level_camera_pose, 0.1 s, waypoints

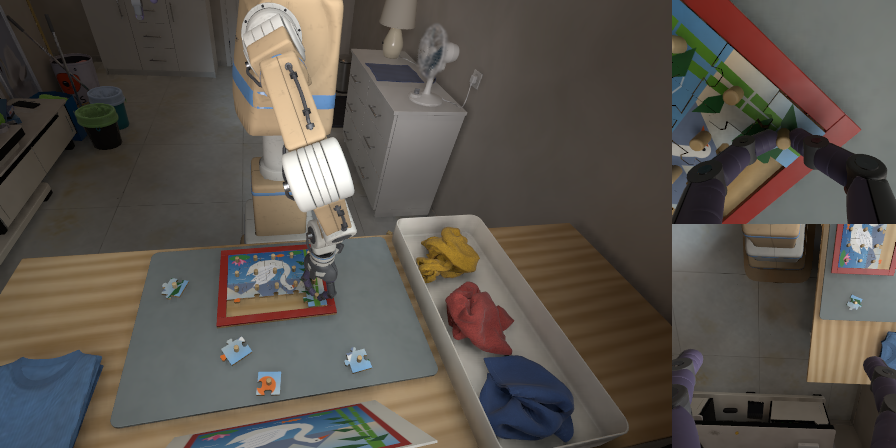R -390 189 858, 0 100 0, 19 0 -98, 126, tips 0 -74 146, 0 74 147. L 25 760 543, -2 100 0, 83 2 -56, 7, tips 0 11 146, 0 -12 146. Base. Camera 805, 7 68 73, 100 -10 0
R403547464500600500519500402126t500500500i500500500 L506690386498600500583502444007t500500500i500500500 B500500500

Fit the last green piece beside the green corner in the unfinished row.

R403547465500600500519500402126 L506690386498600500583502444000t500492496i500512494
